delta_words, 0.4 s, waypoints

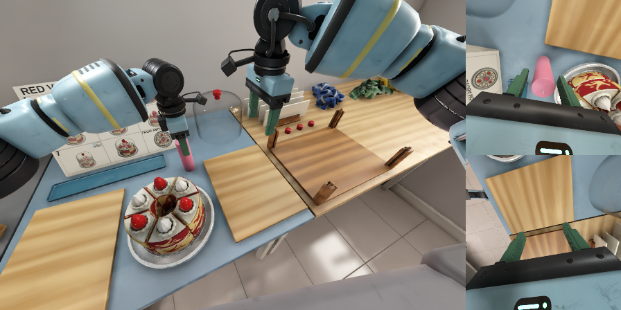R 73 231 343, -1 100 -1, -39 0 92, 75. L -158 342 371, 0 100 0, 37 -1 -93, 58. Base. Camera 457, 0 72 69, 100 0 0

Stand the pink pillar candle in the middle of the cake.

R down 1 tipaway 0 L right 0 tipaway 0 close 27 B500500500
